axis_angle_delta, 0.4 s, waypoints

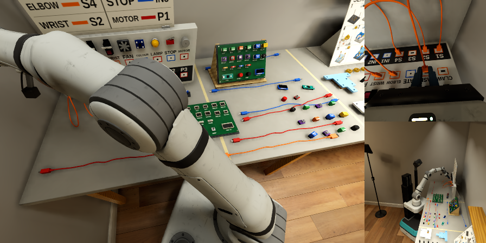R 247 709 163, 53 31 -79, -51 86 0, 15. Base. Head 21 56. Camera -10 176 498, 52 20 -83, 36 -93 0

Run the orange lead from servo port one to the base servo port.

position: 1.1 0.8 -0.5; rotation: 0.10 0.60 0.79 0.6; gripper: 0.0
base: 0.0 0.0 0.0
head: -0.1 0.0
